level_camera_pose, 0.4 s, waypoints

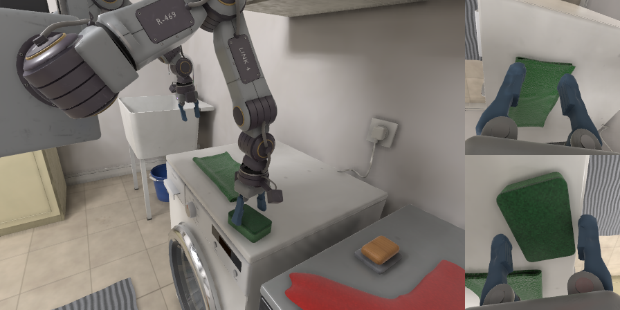R 58 354 472, 0 100 0, -75 0 -67, 72. L -149 234 898, 15 99 9, 86 -17 49, 36. Base. Camera 399, 2 40 92, 100 -5 0
R515589368500600500425500433072 L463559475515599509586483549036 B500500500

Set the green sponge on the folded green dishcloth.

R515595368500600500425500433050 L463559475515598509586483549036
